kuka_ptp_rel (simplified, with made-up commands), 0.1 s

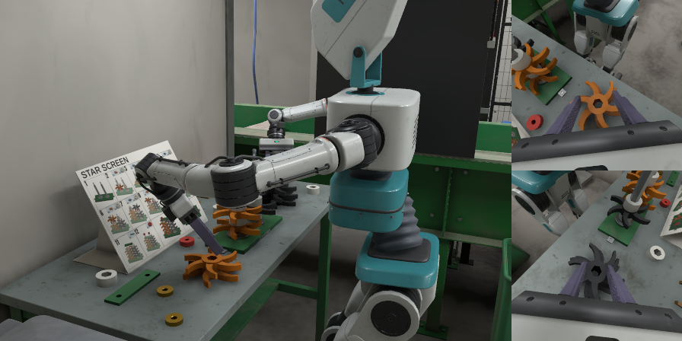R joints 88 67 -102 82 126 -82 -104, 420 -331 81, -21 53 -82, 93 37 0, 49. L joints 77 56 -84 85 116 -97 -110, 395 265 92, -43 -37 -82, -65 76 0, 76. Torso joints 333. Base. Camera -137 1348 630, 34 -90 -27, -93 -36 1

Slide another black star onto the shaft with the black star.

R: PTP_REL {A1 0.77, A2 0.29, A3 0.51, A4 0.68, A5 -0.07, A6 -0.78, A7 0.98}
R: GRIP(38.6)
L: PTP_REL {A1 -0.01, A2 0.06, A3 0.01, A4 0.06, A5 0.00, A6 0.02, A7 -0.01}
